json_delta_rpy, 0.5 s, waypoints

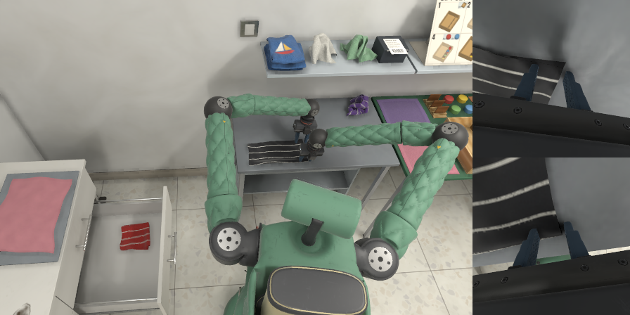R 682 -81 745, 18 10 -98, 18 -98 -6, 40. L 802 -61 745, -15 4 -99, 17 -98 -7, 40. Base. Camera -408 204 2120, 61 3 -79, 10 -99 3

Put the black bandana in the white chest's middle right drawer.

{"right": {"position": {"x": 0.0, "y": 5.3, "z": -1.8}, "rotation": {"roll": -0.1, "pitch": 0.1, "yaw": 0.0}, "grip": 0.22}, "left": {"position": {"x": -1.6, "y": 5.9, "z": -3.2}, "grip": 0.22}}
